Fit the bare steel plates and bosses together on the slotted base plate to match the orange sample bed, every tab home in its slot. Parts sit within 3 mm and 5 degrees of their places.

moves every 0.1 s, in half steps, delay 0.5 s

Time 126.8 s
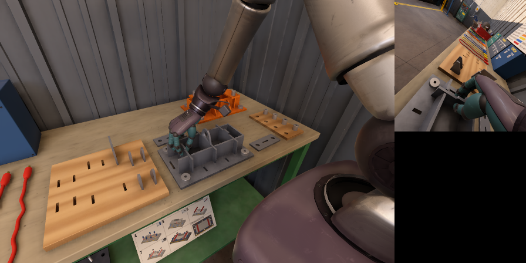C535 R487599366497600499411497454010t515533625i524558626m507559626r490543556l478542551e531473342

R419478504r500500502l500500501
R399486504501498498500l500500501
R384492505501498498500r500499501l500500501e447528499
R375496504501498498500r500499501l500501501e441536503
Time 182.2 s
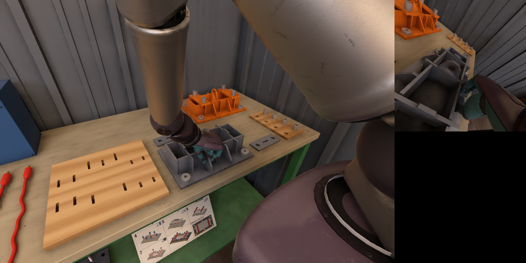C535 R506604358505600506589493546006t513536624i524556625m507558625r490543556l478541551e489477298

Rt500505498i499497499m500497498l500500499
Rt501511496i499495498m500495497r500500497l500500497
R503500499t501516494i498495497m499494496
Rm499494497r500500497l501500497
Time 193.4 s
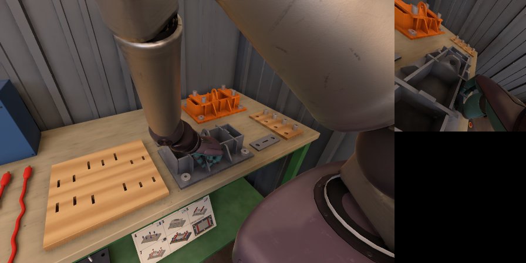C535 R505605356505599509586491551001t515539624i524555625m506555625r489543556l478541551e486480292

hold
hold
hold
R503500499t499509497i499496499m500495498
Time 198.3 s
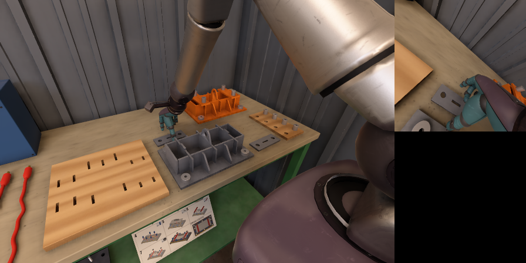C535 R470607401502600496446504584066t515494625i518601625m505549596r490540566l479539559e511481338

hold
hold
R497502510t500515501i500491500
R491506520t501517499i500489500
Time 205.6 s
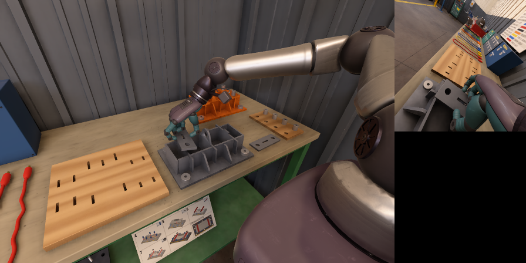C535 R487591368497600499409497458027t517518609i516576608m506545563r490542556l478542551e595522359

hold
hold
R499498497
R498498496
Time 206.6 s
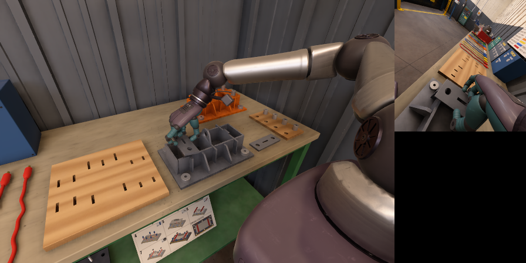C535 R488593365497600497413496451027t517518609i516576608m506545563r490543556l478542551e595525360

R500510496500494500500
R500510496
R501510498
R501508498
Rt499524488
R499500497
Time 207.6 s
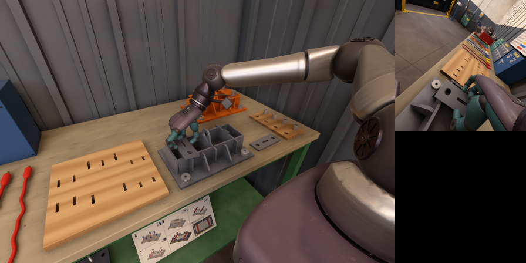C535 R488596365497600497415496448027t517518609i516576608m506545563r490543556l478542551e594527361

R496500495
R496502495501500498500
R494502494504500493500
R494502494507500488500
R494504494509500484500
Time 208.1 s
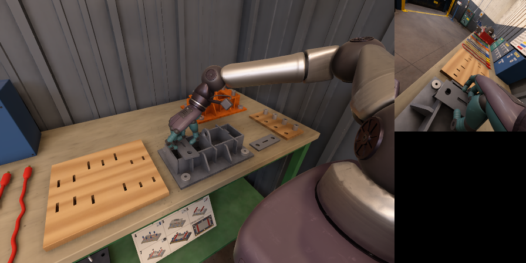C535 R487596365497600497415496448027t516518609i516577608m506545563r490543556l478542551e593527361

R496504495509500484500
R499506495508498486500
R499506495506498490500
hold
R500504496
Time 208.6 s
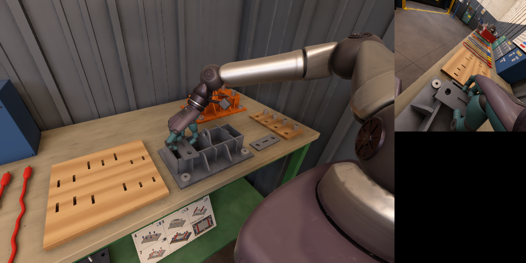C535 R487597365501600499414501448027t516518609i516576608m506545563r490543556l478542551e591524362

R500504496500500500500
hold
hold
R499496497500500500500
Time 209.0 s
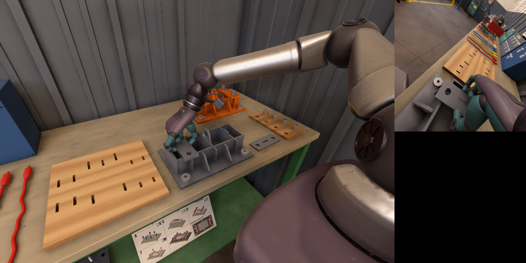C535 R487597365510599504415511448027t516518609i516577608m506545563r490543556l478542551e586518363

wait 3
Rt499524488i505476491
hold
hold
R500498496
Ri501478491
R500502496t499512496i500489497
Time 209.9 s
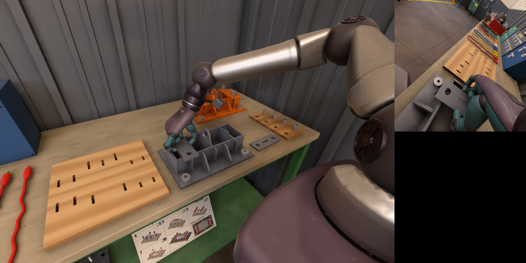C535 R487597365511599505415512449027t516518609i516576608m506545563r490543556l478542551e586517363

R500506496t500500501i501500500
Rt500498504i501502500
R500504496t500497508i501505502
R502492497t501499508i500505503
R501474498t500500505i500502501
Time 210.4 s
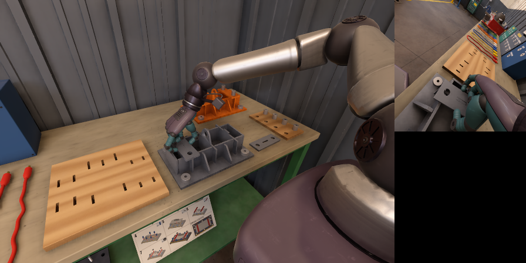C535 R487597365511599505415512449027t516518609i519576609m506545563r490543556l478542551e586517363

R503452499t499502500
R509438501500504500500t500502499i500499499
R517434503500508500500t500500495i498502504m500499505r500500503l501499504e523468483
R526438508500514500500t500498495i497502503m500500506r500499504l500499503
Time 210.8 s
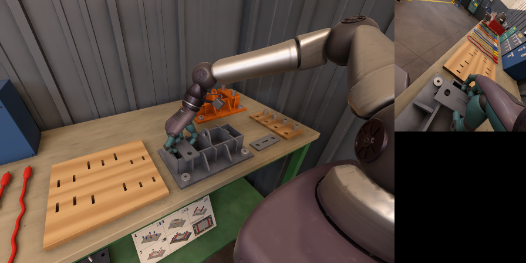C535 R487598365511599505415512449032t516515613i519578609m506545563r490543556l478542551e586517363

R539448513500520500500t500497496i497501502m500500506r500498507l501498505
R548460516499526502500t500497499i498500500m500500506l500500503
R558472520499532502500t500498500m500499505r500501503l500500503
R568486523499538502500i499500500r500500502l500500502
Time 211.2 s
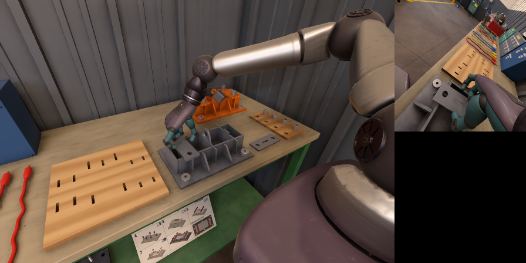C535 R488591365511599505415512449032t515516617i519580610m506545563r490543556l478542551e587513362

R576498525499542502500t499499500r500500502e570480446
R580508525499544502500r500499502l501500501e569488445
R579514527501544503500l501500501
R579520527502544501500
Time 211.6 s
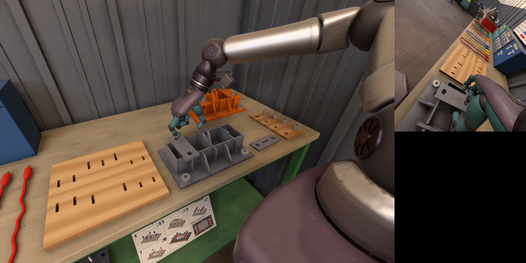C535 R493581367511599504410511459035t516513612i516582613m506544571r490541563l478540556e594507357

R577524526501544503500l500499501
R579526527502544501500
R580526525501544503500e540488447
R580526525502544501500e536488449
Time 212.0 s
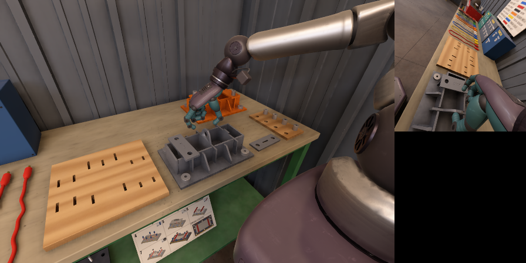C535 R506580371510599500402510482036t515512612i515582613m506543574r490541565l478540558e607503348

R580528525502544501500e531486451
R577528526502544501500
R579528527502544501500
R579528527502544501500
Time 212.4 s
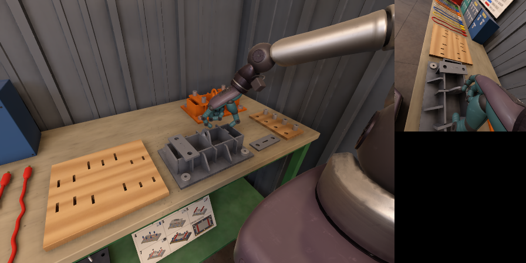C535 R520584376509600498401509510036t515512612i515582613m506543574r490540566l478539559e616500338

R580530525502544501500
R578532524503544502500
R577534526503544502500
R579538527502544501500e486470496
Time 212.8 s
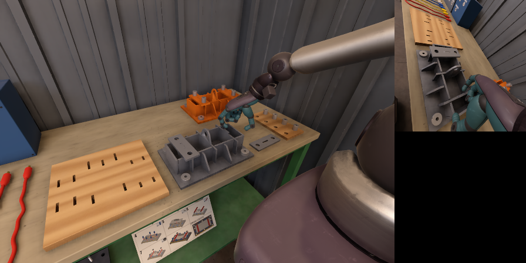C535 R534589381507600496407508536036t515512612i515582613m506543574r490540566l478539559e622498329

R577542526503542499500e472468512
R569548524503538499500e455462530
R554548518503530499500
R535542511503520499500
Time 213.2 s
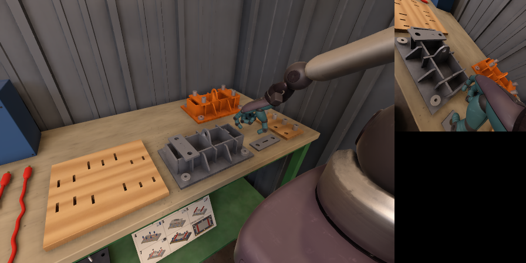C535 R548595386505600495420506560036t515512612i515582613m506543574r490540566l478539559e623493323

R519528507
hold
R503502499500502500500
hold
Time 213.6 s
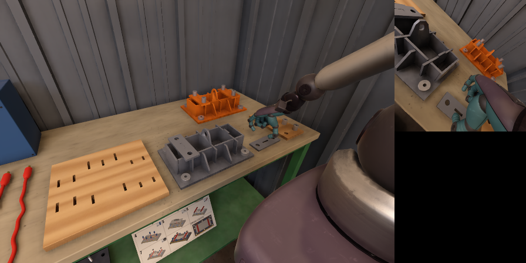C535 R562603391503600496439505579036t515512612i515582613m506543574r490540566l478539559e619488324

hold
hold
R499502497
R501514498
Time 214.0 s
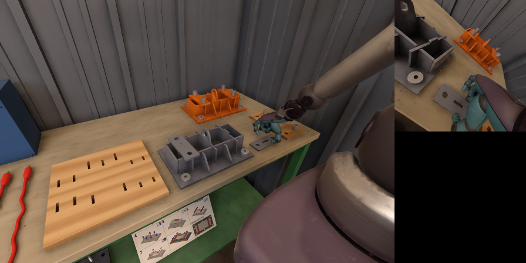C535 R566609393502600496446504584036t515512612i515582613m506543574r490540566l478539559e611484331

R502526501500502500500
R502532501
R502530501t501504495i501496494
R503524499t501507499i501493499m500500499r500500499
R501518498t501503496i501496496m500500501r500500501
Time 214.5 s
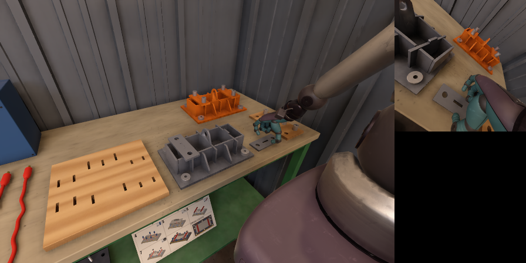C535 R567609393502600496446504584036t515512612i515582613m506543574r490540566l478539559e611484331

R499514497501502498500t500498500i500497498m500500501
R500516496t500504500i500497499m500501500r500500499
Rt501515499i502487498m500500497r500500497l501501498
Rt502525496i503480495
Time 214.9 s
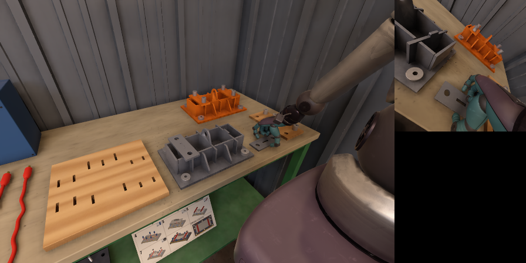C535 R567614393502600496447504585034t515513611i515581612m506543574r490540566l478539559e606485336

Rt503526495i503479494m500500497r500500497l501501497
Rt503526490i504477490m500500497r500500497
Rm500500497r500500497l500500498
Rm500500497r500500497l500500498
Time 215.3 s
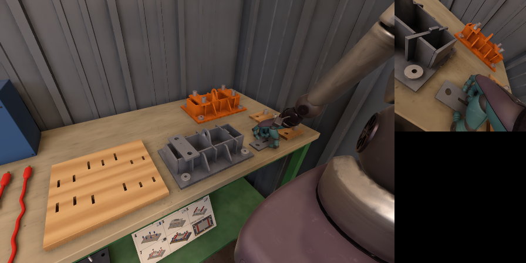C535 R567616394502600497448504585031t515514608i516577607m506543574r490540566l478539559e602484340

Ri504477491m500500497l500500498
Rt503525491m500500497r500501497l500501498
hold
R499508497m500500497r500501498l500501498
